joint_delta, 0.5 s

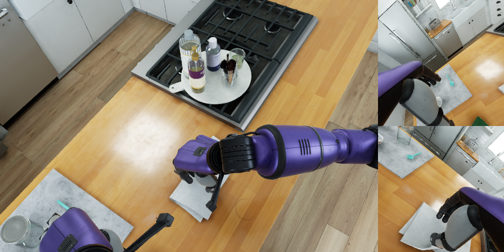R joints 52 22 -49 89 29 -87 44, 867 -187 68, -10 0 -99, 99 -2 -10, 53, tips 26 42 218, 37 120 220, 7 121 220, -22 120 213, -48 127 192. L joints 65 12 -38 88 26 -102 38, 907 142 312, 0 0 -100, -100 0 0, 168, tips 26 18 216, 37 -182 218, 7 -183 219, -22 -184 213, -49 -181 180. Torso joints 605. Camera 615 90 1060, 35 -38 -85, -82 -57 -9

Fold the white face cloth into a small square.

R503524519494516514473462t500521499i500481499m500481500r500483500l501481499
